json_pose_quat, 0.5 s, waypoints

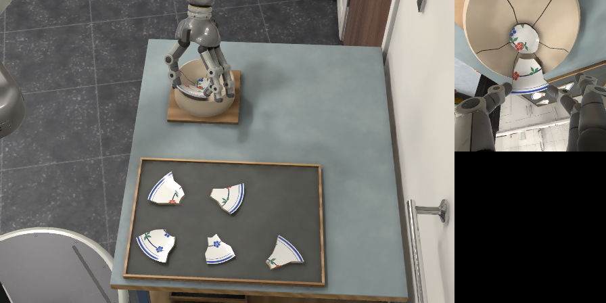R 598 -22 913, -39 -38 -84, 46 -87 17, 70, tips 0 -48 176, 30 95 177, 0 45 178, -30 94 176. Base. Camera -72 -1168 2359, 34 50 -79, 83 -56 0
{"arm": {"position": [0.598, -0.022, 0.913], "rotation": [0.147, 0.937, 0.210, -0.239], "gripper": 0.070, "thumb": [0.000, -0.048, 0.176], "index": [0.030, 0.095, 0.177], "middle": [0.000, 0.045, 0.178], "ring": [-0.030, 0.094, 0.176]}, "base": [0.000, 0.000, 0.000]}

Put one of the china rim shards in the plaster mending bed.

{"arm": {"position": [0.597, -0.022, 0.904], "rotation": [0.145, 0.938, 0.210, -0.233], "gripper": 0.055, "thumb": [0.000, -0.038, 0.175], "index": [0.030, 0.094, 0.177], "middle": [0.000, 0.028, 0.175]}}
